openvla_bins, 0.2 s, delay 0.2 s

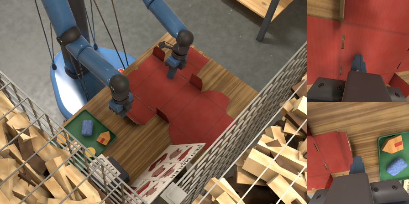R -131 49 1850, -2 52 86, -68 62 -39, 0. L 79 -122 2023, -24 66 71, -63 45 -63, 0. Base. Camera 2503, 4 -48 -87

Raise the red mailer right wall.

141 114 131 126 131 127 0 128 128 128 128 128 128 1 128 128 128
